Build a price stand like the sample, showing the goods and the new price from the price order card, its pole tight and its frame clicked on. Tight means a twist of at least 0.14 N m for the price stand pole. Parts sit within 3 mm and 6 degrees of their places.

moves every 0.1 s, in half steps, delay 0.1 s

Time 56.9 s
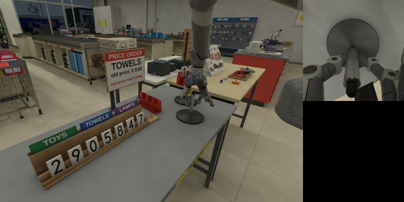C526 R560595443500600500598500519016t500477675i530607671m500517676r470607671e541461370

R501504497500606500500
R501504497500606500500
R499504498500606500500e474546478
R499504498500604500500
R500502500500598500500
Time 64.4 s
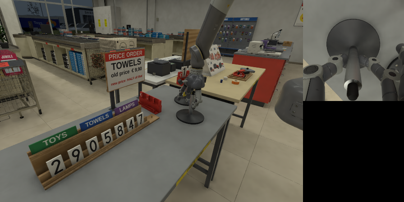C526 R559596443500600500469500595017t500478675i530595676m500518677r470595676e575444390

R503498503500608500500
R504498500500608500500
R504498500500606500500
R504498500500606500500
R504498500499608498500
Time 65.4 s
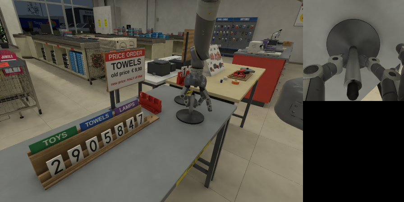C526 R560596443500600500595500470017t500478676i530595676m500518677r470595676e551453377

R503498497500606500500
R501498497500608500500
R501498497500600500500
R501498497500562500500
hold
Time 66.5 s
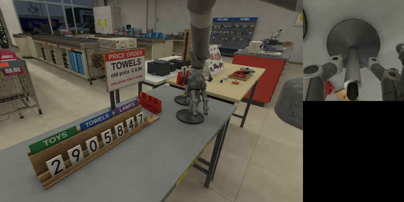C526 R560596443500600501525501403017t500478676i530595676m500518677r470595676e539463369

R502498499500418500500t500498500m500502500
R502500499499398498500t500497500m500503500
R502500499499394498500t500497500m500504500
R500500500498396501500t500496499i500514492m500505500r500514492
R501498502498396501500i500517491m500504501r500517491
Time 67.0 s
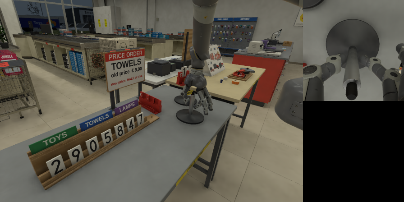C526 R560596442501600500576500435023t500474676i530595676m500521677r470595676e546457374

R501498504500398500500i500517490m500503501r500517490
R501498502500398500500t500499500i500516489r500516489
R500500500500398500500i500512491r500512490
R501500502500398500500i500510492m500501500r500510492
R501500502498398501500i500505495r500506495
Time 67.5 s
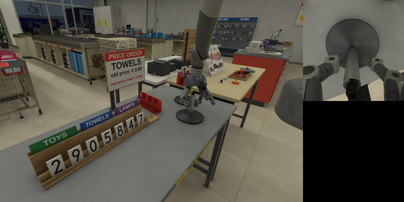C526 R560596443501600500596499528031t500471675i530617664m500526678r470617664e557449381

R498498501498398501500i500503497
R498498501500398500500
R498500501500398500500i500503497
R499500498500398500500
R500500500498398501500
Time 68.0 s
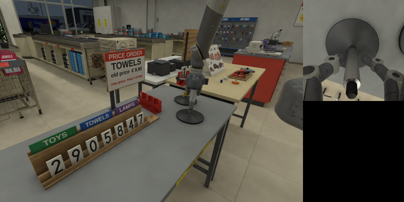C526 R560596443500600501528499596032t500471676i530621660m500527678r470625657e569445387

R498500501498398501500i500503497
R497500499500400500500
R499500498500400500500i500503497
R501500497500398500500i500503497
R500500500500398500500i500503497
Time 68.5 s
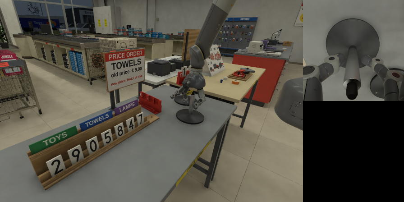C526 R559596443500600500428500570033t500471676i530619662m500527678r470625657e580444393

R499500498500398500500i500503497
R499500498500398500500i500503497
R501500497499398498500e529504512
R502500499499400498500i500505496
R499500498500400500500
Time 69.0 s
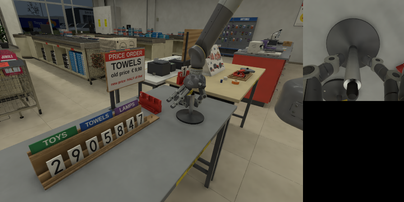C526 R559596443500600500403500477033t500471676i530616665m500527678r470625657e590444397

R502500499500398500500
R504500499500398500500i500505496
R502500499500398500500i500505496
R500500500500398500500
R502500499498398501500
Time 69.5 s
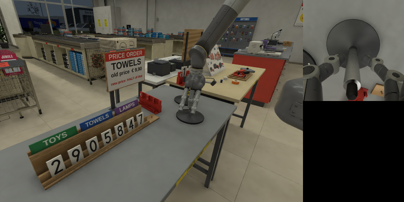C526 R559596442500600501465501406033t500471676i530622659m500527678r470625657e600446401

R503500501500398500500
R503500501500398500500
R500500500500406500500
R500500500500442500500
hold
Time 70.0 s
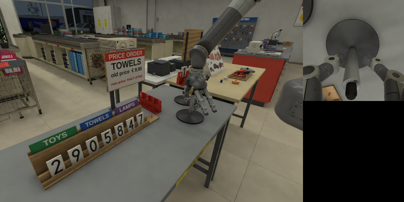C526 R560596442500600500558500418033t500471676i530625657m500527678r470625657e610450405

R500500500
hold
Rt500503500m500496500
R500500500500502500500t500511500m500488500
R500500500500504500500t500511500
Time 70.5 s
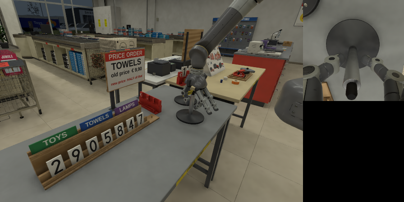C526 R560596442500600500564500423032t500471676i530625657m500526678r470625657e610450405

R500500500500506500500t500502500m500496499
R502500499500512500500t500507497i500496503m500488494r500498502
R501500497500550500500t500516492i500493506m500474486r500494505
R499500498500588500500t500524489i500493506m500466482r500491508
R497498499500606500500i500492506m500468483r500491507
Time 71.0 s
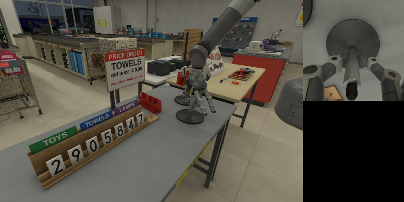C526 R560596442500600500540500408017t500477675i530620661m500518677r470621660e609449404

R497498499500610500500t500524490i500492506m500466483r500492506e460484486
R497498499500608500500i500492506r500492506
R498498501500608500500i500492505r500492505
R498496501500608500500i500492505r500492505
R498498501500608500500i500492505r500495503
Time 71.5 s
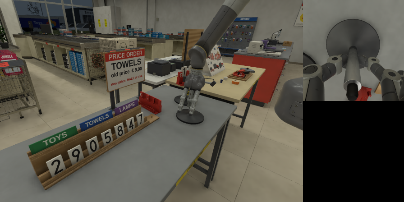C526 R559596442500600500441500420017t500478675i530608669m500518677r470608670e599446401

R498498501500608500500i500492505r500494503
R499498503502608499500
R499498503502606499500
R499498503500606500500r500495502
R501498504500608500500e458496480
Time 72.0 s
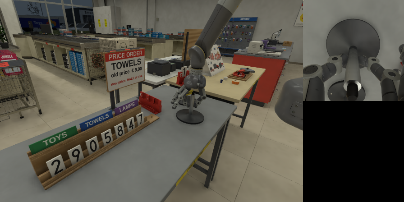C526 R559596442500600500400500500017t500478675i530600675m500518677r470601674e588444397

R501498504500608500500r500495502
R501498504500608500500
R503498503500608500500
R503498503502608499500
R503498501501608497500
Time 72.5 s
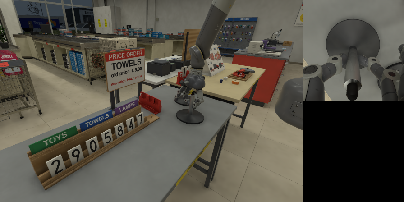C526 R559596443500600500459500591017t500477675i530599675m500517677r470596676e578444392

R504498500500608500500
R504498500500606500500
R504498500500606500500
R504498500500608500500
R504498499500608500500
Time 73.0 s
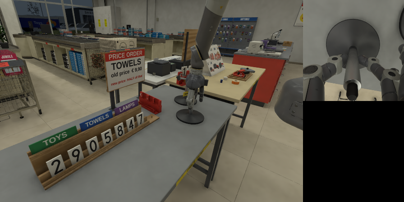C526 R559596443500600500558500581017t500477675i530599675m500517677r470595676e566446386

R504498499500606500500
R504498499500608500500
R503498497499608498500
R503498497499606498500
R501498497500608500500
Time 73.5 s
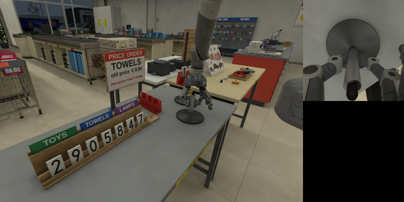C526 R560596443500600500600500490017t500477675i530599675m500517677r470595676e554451379

R501498497500608500500
R501498497500608500500
R499498496502608499500e456538466
R499498498502600499500
R499498498500560500500
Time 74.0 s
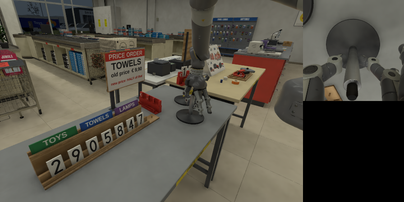C526 R560596442500600500542500409017t500477675i530599675m500517677r470595676e542460371

R499498498500520500500
hold
hold
R500498500500502500500t500519492m500474488
R500498500500498500500t500507498m500491497
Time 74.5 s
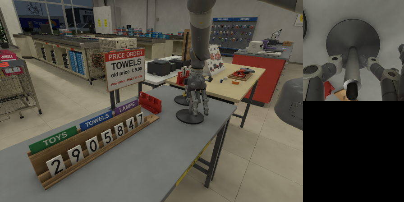C526 R560596442500600500525500403017t500477675i530599675m500517677r470595676e539463369

R502498499500460500500t500499500m500501500
R502498499500418500500t500498500m500502500
R502500499500400500500t500497500m500503500
R502500499500398500500t500496500m500504500
R500500500500398500500t500495500i500512493m500506500r500514493
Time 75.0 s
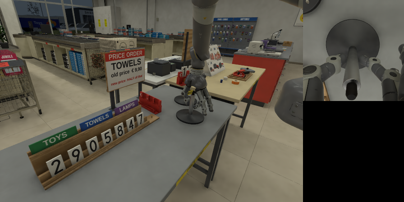C526 R560596442500600500575500434023t500474676i530599675m500521677r470595676e544458373

R501498502500398500500i500515491r500520489
R501498502500398500500t500499500i500514491r500520488
R501498502500398500500i500510493m500502501r500515489
R501500502498398501500i500506495r500511491
R499500503498398501500i500506495
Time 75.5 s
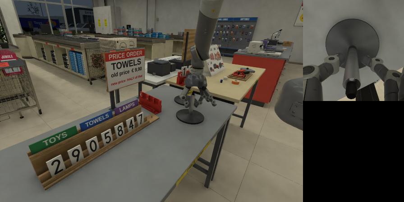C526 R560596443500600501596500527032t500471676i530615666m500526678r470618662e555450380

R499500503500398500500
R500498500500398500500i500505496r500502498
R499498498500400500500i500505496
R498500501500400500500i500505496r500501499
R500502500499398498500i500505495
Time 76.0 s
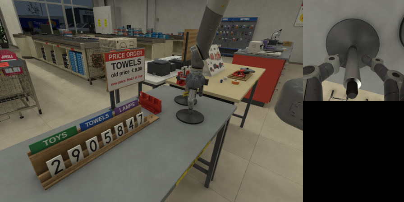C526 R560596443500600501530499595033t500471676i530620662m500527678r470624657e567446386

R498500501499398498500i500504496
R498498501498400501500i500504496
R499498498498400501500
R499500498500400500500
R499500498500398500500
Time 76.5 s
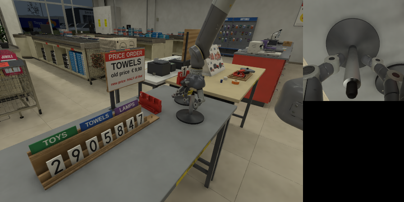C526 R559596443500600500437500578033t500471676i530621661m500527678r470624657e578444392

R499500498500398500500
R502500499500400500500i500505496
R501500497500400500500e529502514
R499500498500400500500
R499500498500398500500i500501499
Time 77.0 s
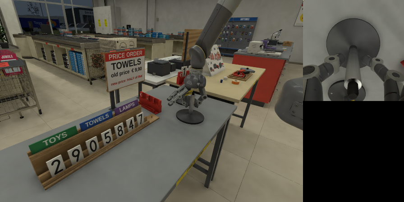C526 R559596443500600501400500500033t500471676i530624658m500527678r470624657e588444396

R502500499499400498500
R502500499499400498500
R500500500500398500500
R502500499498398501500
R502500499498400501500
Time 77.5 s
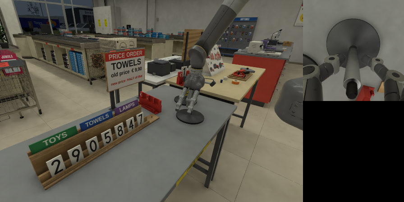C526 R559596442500600501445501417032t500471676i530625657m500527678r470624657e598446401

R502500499500400500500
R502500499500398500500
R502500499500400500500
R501500502500406500500
R500500500500442500500
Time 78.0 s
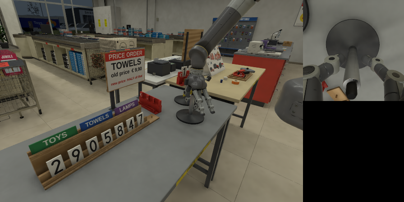C526 R560596442500600500547500411032t500471676i530625657m500527678r470624657e608449404

hold
hold
hold
Rt500504500m500495500
R500500500500504500500t500512500m500488500
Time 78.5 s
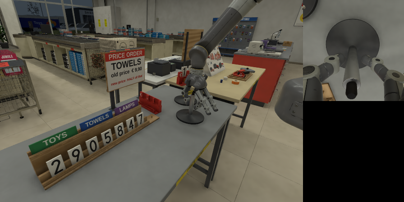C526 R560596442500600500561500420032t500471676i530625657m500527678r470624657e610450405

R500500500500506500500
R500500500500512500500t500503499i500499501m500495498r500499501
R501500497500548500500t500508496i500496504m500486493r500495504
R501502497500584500500t500517491i500493506m500472485r500493506
R500500500500600500500t500524489i500492507m500467482r500492506
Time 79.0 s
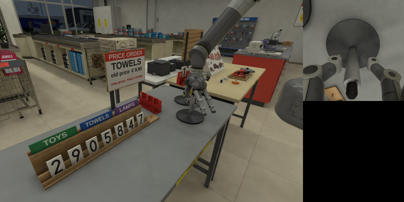C526 R560596442500600500537500407018t500476676i530623658m500518677r470622659e608449404

R500498500500604500500i500490508r500492506
R500498500500604500500t500524490i500493505m500466483r500492506
R498498501500602500500i500494505r500492505
R498498501500602500500i500496503r500492505
R500498500500602500500i500496502r500492505e458488482
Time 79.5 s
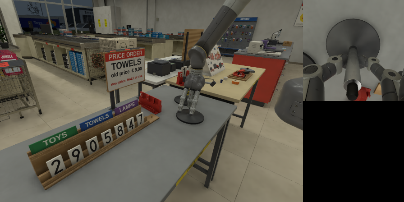C526 R559596442500600500443500418016t500478675i530611668m500517677r470610668e599447401

R500498500500602500500i500498501r500492505
R498498501502602499500r500492504
R499498503502602499500i500495503r500491504
R501498502500602500500
R501498502500602500500
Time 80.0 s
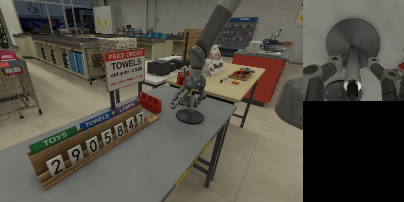C526 R559596443500600500400500503016t500478675i530606671m500518677r470598674e588444397

R501498502500602500500
R501498502500602500500i500498501r500498501
R501498502500602500500
R501498502500600500500
R503498501500602500500
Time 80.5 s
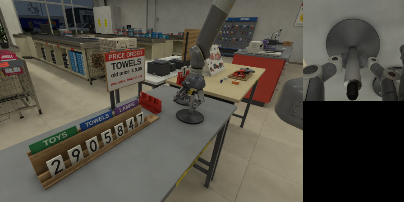C526 R559596443500600500448500585016t500478675i530601674m500517677r470595676e579444393

R503498501500602500500i500499500
R503498501499602498500
R503498501499602498500i500498501
R504498500502602499500i500497501
R504498499502600499500
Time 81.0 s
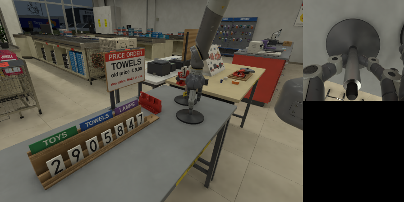C526 R560596443500600500543500590016t500478675i530600674m500517677r470594676e568446387

R504498499500600500500
R504498499500602500500t500524489i500497501
R504498499500602500500
R502498499500602500500
R501498497500602500500
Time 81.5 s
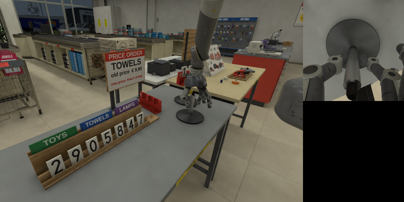C526 R560596443500600500599500514016t500477675i530595676m500517677r470594676e557450381

R501498497500602500500e453530469
R501498497500594500500
R502498499500558500500
hold
R502498499500502500500
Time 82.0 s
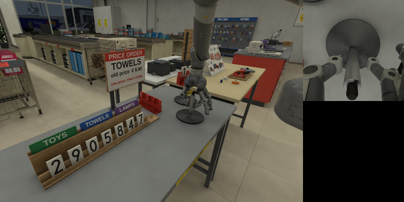C526 R560596443500600500582500442016t500478675i530595676m500517677r470594676e546457374

hold
hold
R502498499500528500500
R502498499500556500500
R501498497500566500500
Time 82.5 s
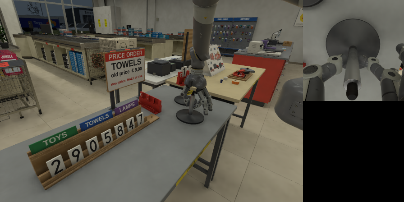C526 R560596442500600500577500436016t500478675i530595676m500517677r470594676e545458374

R501498497500564500500
R502498499500540500500
hold
R505498502500504500500
hold
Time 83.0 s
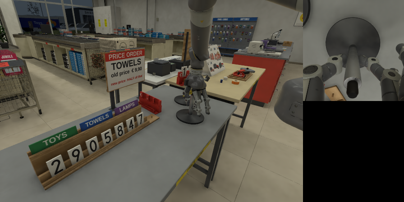C526 R559596442500600500545500411016t500478675i530595676m500517677r470594676e541462370

hold
Rt500519492m500474488
R507496501502494499500t500506498m500491497
R507496501502456499500t500499500m500501500
R507496501500414500500t500498500m500502500
R505498502500394500500t500497500m500503500
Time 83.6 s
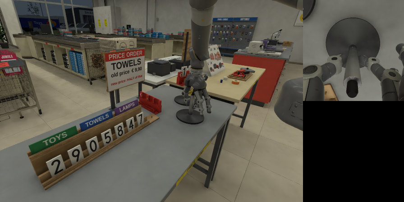C526 R559596442500600500564500423020t500476676i530595676m500519677r470594676e542460371

R500492500500400500500t500497500m500504500
R497462497500438500500t500489500i500514493m500512501r500514493
R499428498500478500500t500489500i500520489m500512501r500520489
R500406500500494500500t500493500i500522486
R497400499500494500500t500498500i500516489r500517488
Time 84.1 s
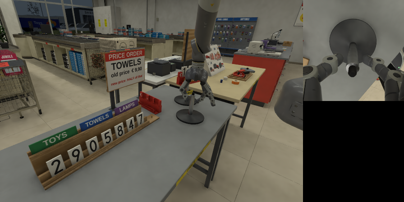C526 R560585442500600501596500473041t500465676i530609669m500530678r470609669e551448373

R487398505500486500500i500511491
R476400510500478500500i500507494r500509493
R463406515499474498500r500505496
R450412520501472497500i500505496
R436424528502472499500r500502499
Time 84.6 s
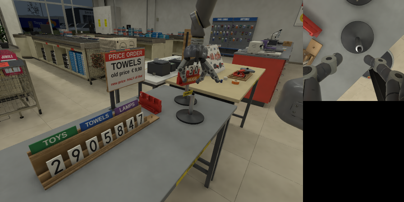C526 R554558445500600502600500491044t500465676i530620661m500533678r470623658e556434363

R427436532500474500500
R418452537500474500500i500501499
R411468540503474501500
R406490540503474501500
R409510541503472501500
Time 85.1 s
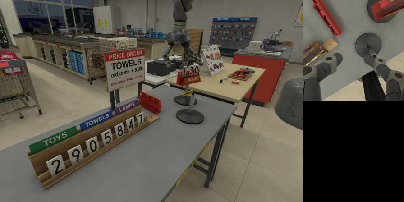C526 R532544455500600504598499517044t500465676i530625657m500533678r470625657e555435363

R413534541503472501500
R421556538503474503500
R434574533501474504500
R447582528503472503500
R458592523504472505500
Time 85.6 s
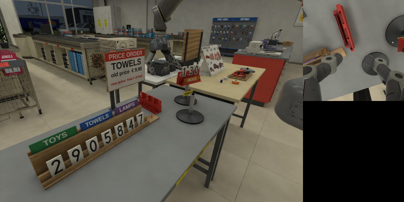C526 R512555464499600505592499540044t500465676i530625657m500533678r470625657e549454375

R467596520504474505500
R476598516503476503500
R484592513503476503500
R490582508503480503500
R495564504501484504500
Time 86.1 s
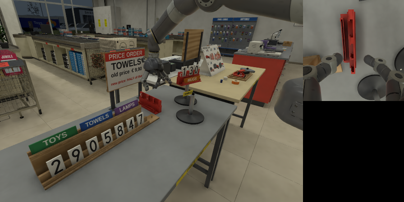C526 R503583469496600506577499563044t500465676i530625657m500533678r470625657e547473384

R498536501501490504500
R499512503
hold
hold
R498528501
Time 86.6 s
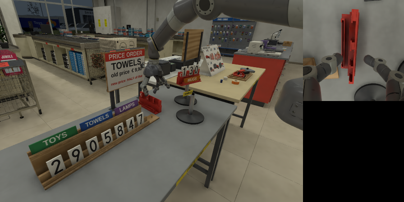C526 R502589470494600506573500568044t500465676i530625657m500533678r470625657e547479386

R496556501t500504500m500496500
R497568503t500504499m500494498r500499501
R496558506t500510498i500495504m500484496r500496504
R497542503t500506500i500500499m500494500r500500499
R498524501t500511501i500501499m500491502r500501499
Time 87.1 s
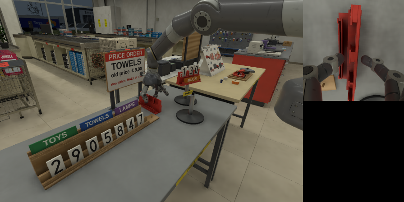C526 R501603470494600506573500568029t500470675i530622659m500523676r470623659e548490388

R500510500t500510501m500493502
Rt500510501m500496501
Rt500504499m500494498
R500498500t500512494i500494505m500478490r500499501
R500486500t500520490i500493506m500464482r500495504
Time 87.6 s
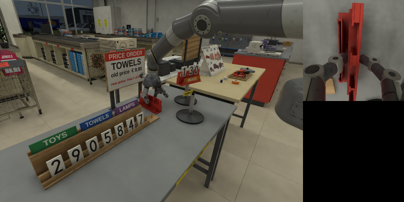C526 R501605471494600506573500568020t500477677i530625657m500521679r470623659e548492389

R500472500500496500500t500524488i500493506m500462479r500491507
R502458499500486500500t500525489i500492506m500461479r500491507
R506450498500476500500t500524489i500492506r500492506
R511442496500468500500i500492506r500492505e501446491
R519438493500466500500i500492505r500492505e504438490
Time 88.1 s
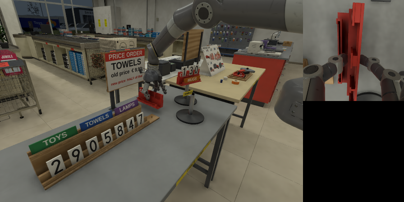C526 R501597470493600506566500575017t500479675i530614665m500519678r470613667e548485388

R525438488500464500500i500492505r500493504e512430493
R531440485499464498500i500492505r500492504e517432495
R535444484499464498500i500492505r500493504
R538448482499464498500r500494503
R542452481497464499500r500494503
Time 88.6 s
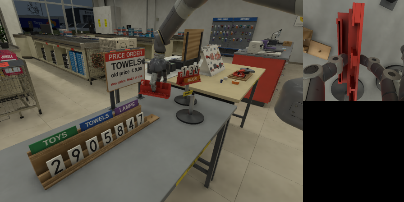C526 R509580467491600504534499594017t500479675i530601674m500519678r470601674e552465386

R546454479497464499500
R547458479497466499500
R549462478499466498500
R550466475500464500500
R555468476497464499500
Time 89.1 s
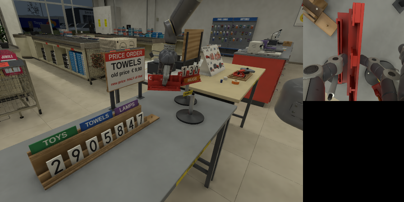C526 R522568461491600501500499600017t500479675i530599675m500519678r470596676e561448383

R555470476497464499500
R555472476499464498500
R556476473499466498500
R557480471497466499500
R560484473497464499500
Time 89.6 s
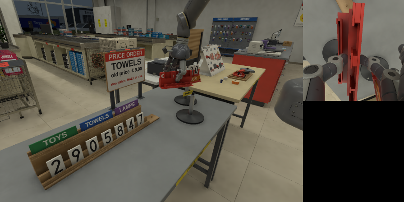C526 R537561453492600498466499594017t500479675i530599675m500519678r470596676e572435381

R559488474498464501500
R558492472500466500500
R558498472499466498500
R554508474499468498500
R544518480497470499500
